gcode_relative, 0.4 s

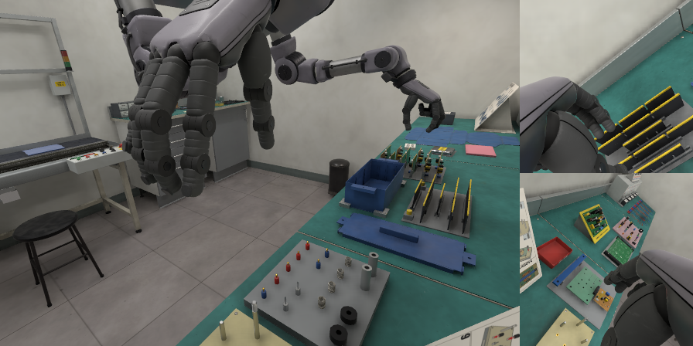R 466 -369 363, 0 0 -100, 11 -99 0, 96, tips 15 -12 123, 26 105 124, 5 106 125, -16 106 122, -40 102 103. L 512 381 246, 0 0 -100, -100 0 0, 39, tips 15 -19 124, 23 -73 126, 5 -74 125, -11 -40 66, -27 -37 60. Base. Camera 621 -521 427, -59 72 -36, 79 62 -6

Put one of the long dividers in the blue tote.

T2 G91 G1 X45.0 Y-9.8 Z0.3 A0.0 B0.0 C0.0 S22.4
T2 M100 (thumb) 0.0 -5.0 0.0
T2 M100 (index) -0.9 7.5 0.1
T2 M100 (middle) 0.0 7.1 0.1
